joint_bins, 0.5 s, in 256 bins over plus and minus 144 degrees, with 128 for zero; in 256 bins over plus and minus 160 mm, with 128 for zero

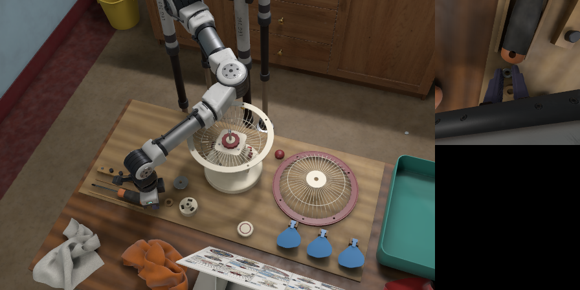R joints -52 85 95 82 -86 -84 30, 817 108 24, 0 0 -100, -87 -50 0, 16. Torso joints 685. Base. Camera 1325 622 1297, -50 -26 -83, -35 93 -8

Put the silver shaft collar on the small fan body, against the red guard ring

126 131 125 131 125 125 128 1 130 128 128 128
